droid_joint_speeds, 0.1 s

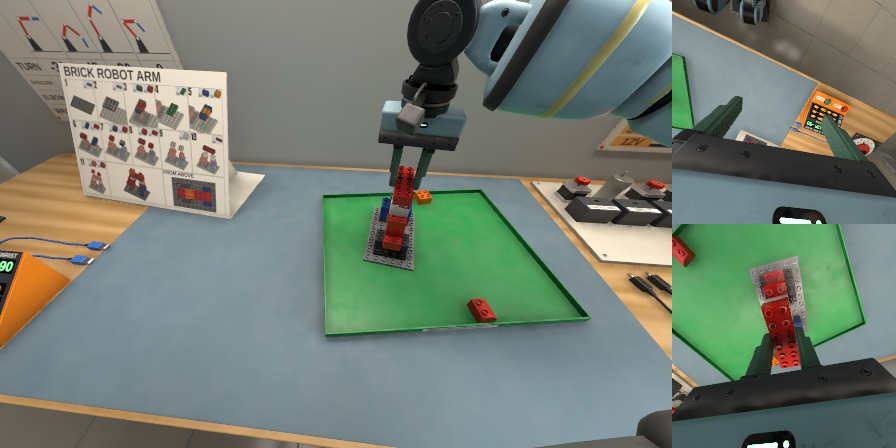R joints 144 31 -91 87 104 -99 77, 568 -162 138, 0 0 -100, 34 94 0, 30. L joints 49 136 20 110 -35 100 -151, 334 350 319, 0 0 -100, 0 100 0, 110. Torso joints 248. Base. Head -5 45. Camera 242 -7 368, 70 -6 -71, -9 -100 0

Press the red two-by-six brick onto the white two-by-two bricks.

[-0.01, 0.02, 0.00, 0.03, -0.01, 0.01, 0.00, 0.99, 0.00, 0.00, 0.00, 0.00, 0.00, 0.00, 0.00, 0.00, 0.000, 0.000, 0.000, 0.00, 0.00, 0.00]
